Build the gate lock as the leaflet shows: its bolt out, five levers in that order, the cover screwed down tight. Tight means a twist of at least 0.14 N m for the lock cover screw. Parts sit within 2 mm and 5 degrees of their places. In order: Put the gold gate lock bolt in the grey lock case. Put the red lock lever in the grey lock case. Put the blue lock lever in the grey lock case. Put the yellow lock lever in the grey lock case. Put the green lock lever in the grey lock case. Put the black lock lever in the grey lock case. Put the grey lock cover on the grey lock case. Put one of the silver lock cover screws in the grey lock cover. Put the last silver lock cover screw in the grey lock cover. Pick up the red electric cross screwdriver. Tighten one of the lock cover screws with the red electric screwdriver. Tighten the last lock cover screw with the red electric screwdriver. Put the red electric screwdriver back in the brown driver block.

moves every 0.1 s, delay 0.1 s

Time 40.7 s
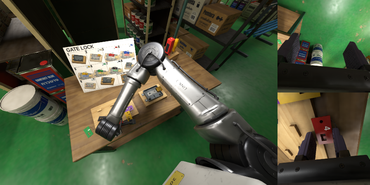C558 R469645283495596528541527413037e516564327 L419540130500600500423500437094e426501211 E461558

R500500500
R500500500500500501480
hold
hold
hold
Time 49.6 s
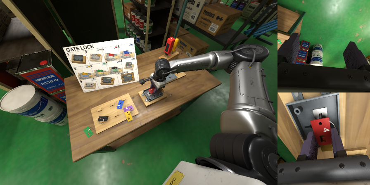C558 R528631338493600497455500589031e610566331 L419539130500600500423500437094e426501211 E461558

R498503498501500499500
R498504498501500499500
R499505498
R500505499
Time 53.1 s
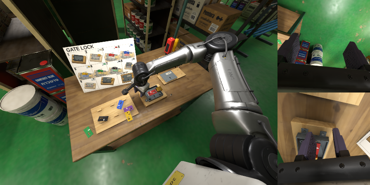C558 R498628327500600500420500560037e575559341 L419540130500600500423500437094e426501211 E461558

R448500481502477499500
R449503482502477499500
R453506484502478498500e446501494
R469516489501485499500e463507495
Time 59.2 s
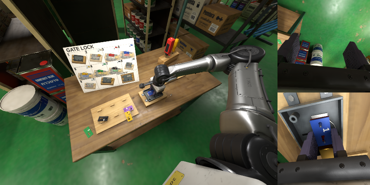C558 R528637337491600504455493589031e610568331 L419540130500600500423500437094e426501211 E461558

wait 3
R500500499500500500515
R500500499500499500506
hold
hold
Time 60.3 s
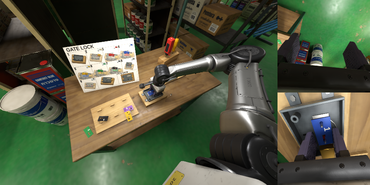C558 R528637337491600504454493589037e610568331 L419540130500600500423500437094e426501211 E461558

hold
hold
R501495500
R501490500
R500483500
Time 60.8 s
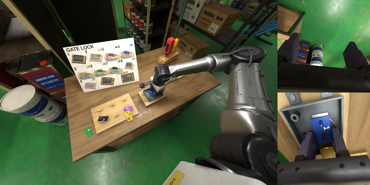C558 R528635337491600504454493589037e611568331 L419540130500600500423500437094e426501211 E461558

R498480499500502500500
R491483490499512502500
R483491478498522503500
R476497469498528504500
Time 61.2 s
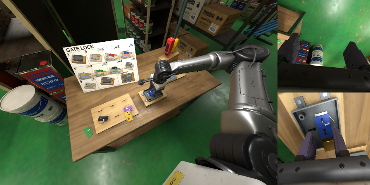C558 R524629332489599504470493595037e609566331 L419540130500600500423500437094e426501211 E461558

R472500466499531505500
R471501467499533506500
R470501468498534506500e464498514
R470501467498534506500e455497513
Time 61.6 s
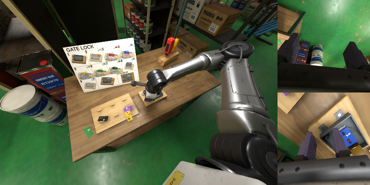C558 R512629318484598509518494598037e596566337 L419539130500600500423500437094e426501211 E461558

R470500467500533505500
R469499467501533505500
R469498468502534506500
R471499469502534506500
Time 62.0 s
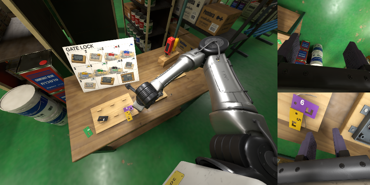C558 R499628304483597519563496578037e572566342 L419539130500600500423500437094e426501211 E461558

R474502470502532505500e437504499
R477507475502528504500
R482513480502523503500
R489522489501514502500
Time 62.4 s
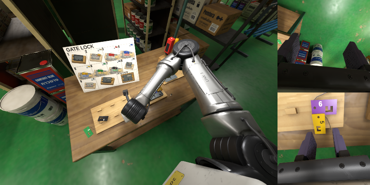C558 R489631293487595528589499545037e548570340 L419539130500600500423500437094e426501211 E461558

R496527496
R499524502500501500500
R500517503
R499508503
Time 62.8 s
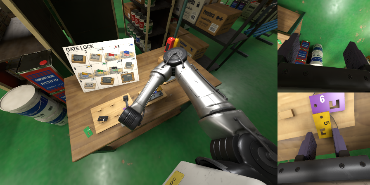C558 R487640293488595529591499541037e545576340 L419539130500600500423500437094e426501211 E461558

R500503501
hold
hold
R499502501501500502500
R499504502502500503500e500500500
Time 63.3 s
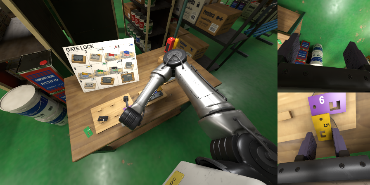C558 R487642293488595529591499541037e545578340 L419539130500600500423500437094e426501211 E461558

R500505502502500502500
R499505502
hold
hold
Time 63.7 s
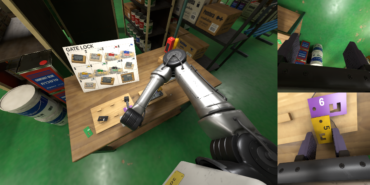C558 R487644294485594531591501541037e545579340 L419539130500600500423500437094e426501211 E461558

R500500500
R500500500500500500481
hold
hold
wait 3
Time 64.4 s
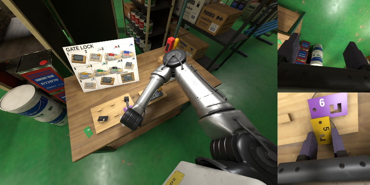C558 R487644294485594531591501541031e545579340 L419539130500600500423500437094e426501211 E461558

hold
hold
R500495500
R501489500
R501478501
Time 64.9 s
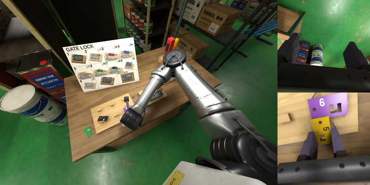C558 R487642294485594531591501541031e545577340 L419539130500600500423500437094e426501211 E461558

R502471502500498500500
R508472508499490499500
R515479515498482498500e537476505
R522489522497475497500
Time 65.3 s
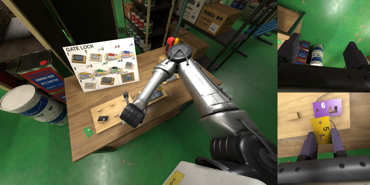C558 R489631296483594529587501550031e555569342 L419539130500600500423500437094e426501211 E461558

R526497527497470496500
R528500529497468495500
R527500530497468496500
R526499531497468496500
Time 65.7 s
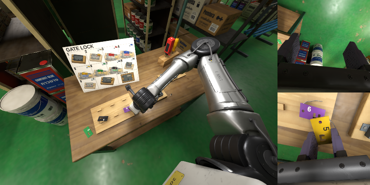C558 R500630307479596516557499582031e582566341 L419539130500600500423500437094e426501211 E461558

R525498533498467495500e547493489
R525499532499467494500
R527500530500467494500
R529500529501467494500
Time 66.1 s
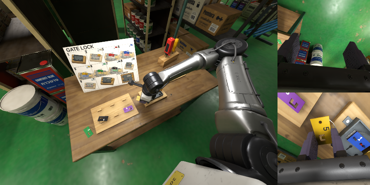C558 R512630321482598503512500599031e599565336 L419540130500600500423500437094e426501211 E461558

R529499529501467494500
R527500527501469495500
R524501523501473495500
R517505515501482496500
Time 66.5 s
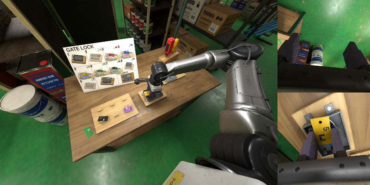C558 R524630333489599497466499594031e609566332 L419540130500600500423500437094e426501211 E461558

R509508508500491498500
R503506504
R501502501500499500500
hold
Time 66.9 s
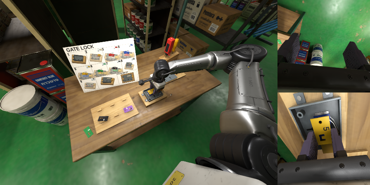C558 R527632337493600496455500589031e610567331 L419540130500600500423500437094e426501211 E461558

hold
hold
R500500501
R501501502
R501503503500500501500
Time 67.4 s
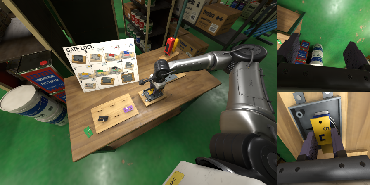C558 R528632337493600496455500589031e610567331 L419540130500600500423500437094e426501211 E461558

R501504502
R501505501
R501505501
R500505501
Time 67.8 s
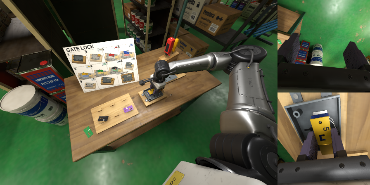C558 R528634337492600496455500589031e610568331 L419540130500600500423500437094e426501211 E461558

R501505501
R501504501
R501504501
R501503502
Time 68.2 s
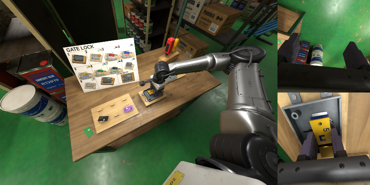C558 R528636338491600496454500589031e610568331 L419540130500600500423500437094e426501211 E461558

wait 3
R501499502
R501497501
R501495501503500498500
R501496502507501493500e488491505
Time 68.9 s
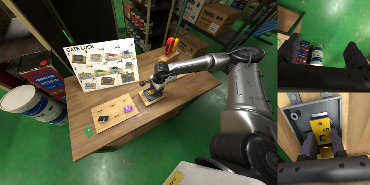C558 R528636338492600496454500589031e610568331 L419540130500600500423500437094e426501211 E461558

R501499501508501491500e484491507
R501501501
R501503501502500498500
R501504501
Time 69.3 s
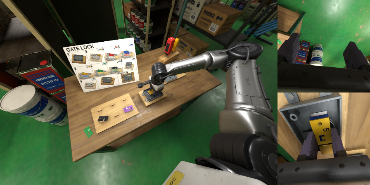C558 R528635338500600504455496589031e606566333 L419539130500600500423500437094e426501211 E461558

R501504501
R501503501
R501502501
hold
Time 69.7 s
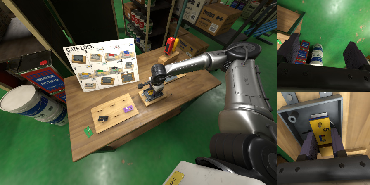C558 R528637338501600505454496589031e606566333 L419539130500600500423500437094e426501211 E461558

R501501501
hold
hold
R500500500500500500500
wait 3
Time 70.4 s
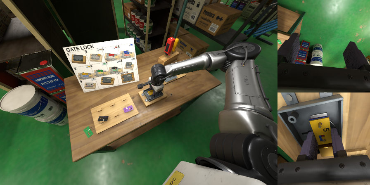C558 R528637337501600505454496589031e605566333 L419539130500600500423500437094e426501211 E461558

R500500500500500500515
R500500500500500500506
hold
hold
hold
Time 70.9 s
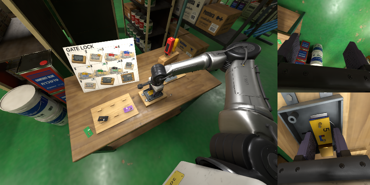C558 R528637337501600505454496589043e605566333 L419539130500600500423500437094e426501211 E461558

hold
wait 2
R501495501
R501490501
R501484500500501500500
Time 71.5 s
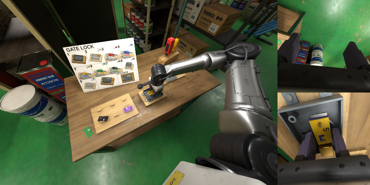C558 R528635338501600505454496589037e606566333 L419539130500600500423500437094e426501211 E461558

R497481497500502500500
R483485487500507501500
R468492475500512501500
R457496468499515501500e452490516
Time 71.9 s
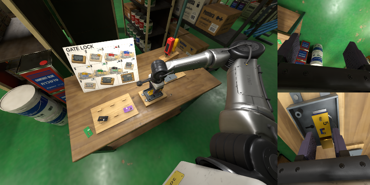C558 R524629334500600505461496592037e600563335 L419540130500600500423500437094e426501211 E461558

R453498467499516502500e446489515
R452498469500517502500
R453498470500518502500
R452498471499518502500
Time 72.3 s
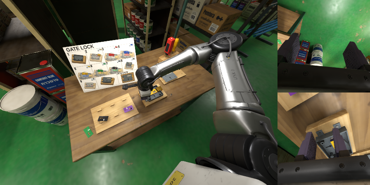C558 R506628322500600504481496598037e582560340 L419539130500600500423500437094e426501211 E461558

R453498471499517502500e443496501
R454500470500517502500e444495498
R454501469500517502500
R454501468499517502500
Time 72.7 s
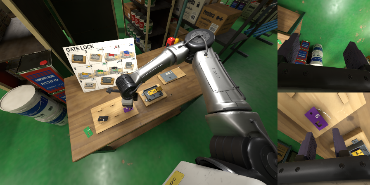C558 R483627307498600504511496599037e551559340 L419539130500600500423500437094e426501211 E461558

R455500467499517502500
R455501468500518502500
R454503469500518502500e447502480
R454503470500517503500
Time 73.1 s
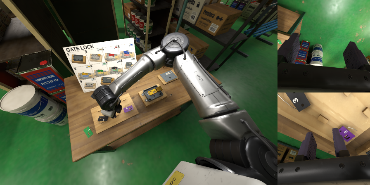C558 R464628294497600504537497593037e528560334 L419539130500600500423500437094e426501211 E461558

R454501470500517503500
R454500470500517502500
R454500469500517502500
R456508471500516502500
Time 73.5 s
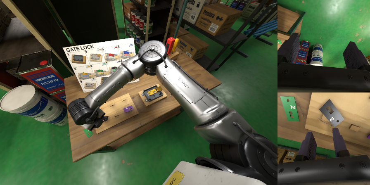C558 R443629280495600505559498581037e508563322 L419540130500600500423500437094e426501211 E461558

R462518475500514502500
R477528484500509501500
R492533495500503501500
R500528501
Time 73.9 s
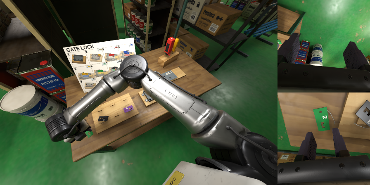C558 R430637271495600506572499569037e498571313 L419539130500600500423500437094e426501211 E461558

R501518502
R500508501
hold
hold
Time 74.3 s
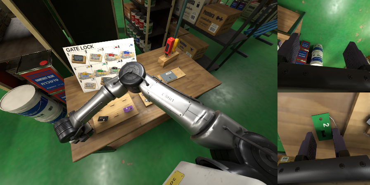C558 R430644272494600506572500570037e498574313 L419539130500600500423500437094e426501211 E461558

hold
hold
R499503500
R499506501
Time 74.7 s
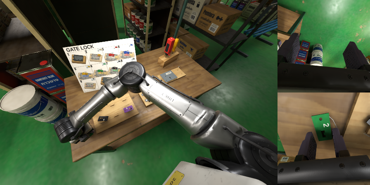C558 R430644272494600506572500570037e498574313 L419540130500600500423500437094e426501211 E461558

R500508501
R500507501
R500505500
hold
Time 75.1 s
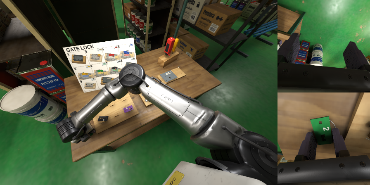C558 R430647272494600506572500570037e497576312 L419540130500600500423500437094e426501211 E461558

hold
R500500500500499500481
hold
R500500500500500500500
hold
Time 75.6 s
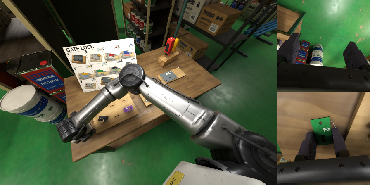C558 R430647272494600506571500570033e497576312 L419540130500600500423500437094e426501211 E461558

hold
hold
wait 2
R500494500e501493501
R500486501e500487501
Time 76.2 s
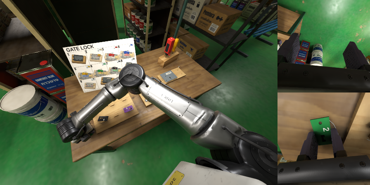C558 R430646272494600506571500570031e497575312 L419539130500600500423500437094e426501211 E461558

R501474501
R505466503500499500500
R518467512500494500500
R532475521500488500500
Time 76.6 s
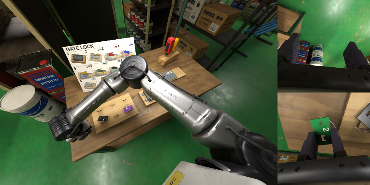C558 R433633274493600506569500573031e501565316 L419539130500600500423500437094e426501211 E461558

R543487528500485500500
R546497530500483499500
R547501531500483499500
R547501531500483499500
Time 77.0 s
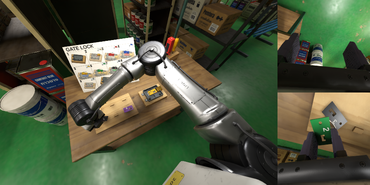C558 R452630286492600504550500587031e520562330 L419539130500600500423500437094e426501211 E461558

R547501532500483500500e552497524
R547501531500483500500e553495520
R546500531500483499500
R545499531500482499500
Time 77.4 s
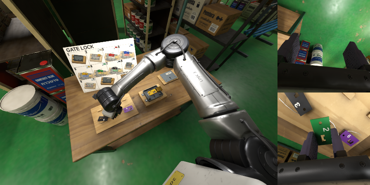C558 R472631300492600502526500597031e544561339 L419540130500600500423500437094e426501211 E461558

R545498531500483500500
R545500531500483500500
R546500529500483499500e559499502
R547499528500483499500e557499497
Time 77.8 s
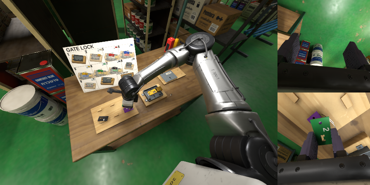C558 R492630313491600500500500600031e569561342 L419539130500600500423500437094e426501211 E461558

R547499529500483500500e558501493
R547500530500483500500
R547500531500483499500
R546500531500483499500
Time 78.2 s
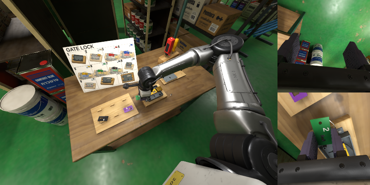C558 R512630326492600498475500597031e594563337 L419539130500600500423500437094e426501211 E461558

R542500529500484500500
R536501525500486500500
R523504517501491500500
R511507509501495500500
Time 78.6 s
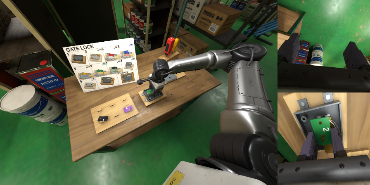C558 R527630336492600496457500591031e608566332 L419539130500600500423500437094e426501211 E461558

R503506503
hold
R500500500
hold
hold
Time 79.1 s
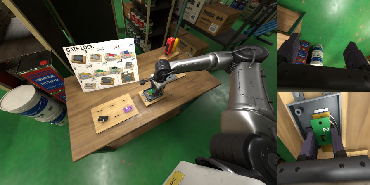C558 R529632337492600497455500589031e611567331 L419539130500600500423500437094e426501211 E461558

hold
R499502501
R498503502e495496502
R499505501
R499505501
R500506500
